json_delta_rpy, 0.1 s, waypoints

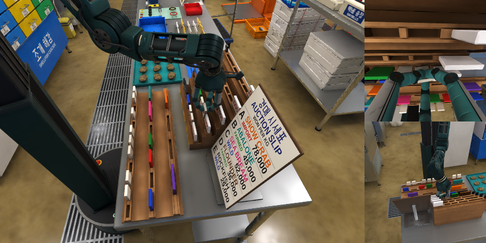R 420 -295 933, -8 -4 -100, -79 -61 8, 3, tips 0 -7 150, 6 3 151, -13 8 153. Base. Camera 115 -682 1411, 31 58 -75, 87 -49 -3

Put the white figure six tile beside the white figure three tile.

{"arm": {"position": {"x": -2.2, "y": -4.7, "z": -2.2}, "rotation": {"roll": -1.4, "pitch": 0.2, "yaw": 0.0}, "grip": 0.06, "thumb": {"thumb_x": 0.0, "thumb_y": 13.5, "thumb_z": -8.9}, "index": {"index_x": -21.7, "index_y": -12.7, "index_z": -17.2}, "middle": {"middle_x": 26.4, "middle_y": -14.6, "middle_z": -18.3}}, "base": {"forward": -0.3, "left": 0.0, "turn_left": 0.0}}
